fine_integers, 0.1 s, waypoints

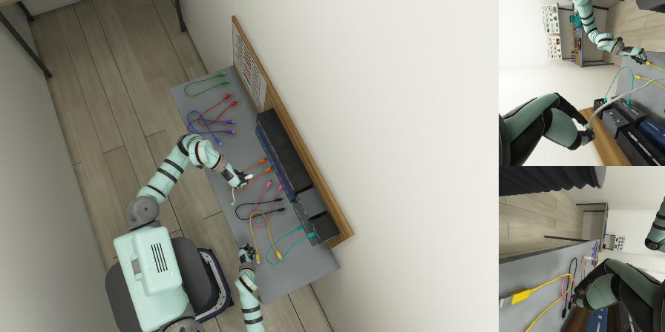R 390 -29 949, 69 18 -71, -26 97 0, 0, tips 13 32 105, 14 47 106, 5 36 63. L 441 163 1319, 71 -1 -71, 0 100 -1, 2, tips 13 -28 104, 14 -47 105, 5 -38 53. Base. Camera 255 -216 2576, 16 31 -94, 91 -41 2
39014,-2936,94931,-3052,23369,1256,0,1269,3166,10455,1386,4676,10569,536,3635,6254,44097,16297,131908,18,23547,-83,218,1261,-2761,10409,1350,-4697,10511,549,-3782,5273,0,0,0

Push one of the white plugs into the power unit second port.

39019,-2976,94928,-3052,23367,1255,0,1289,3215,10508,1414,4645,10586,538,3651,6291,44173,16243,131953,19,23549,-81,90,1378,-3924,10069,1540,-3540,10045,546,-3736,5288,16,-61,-1
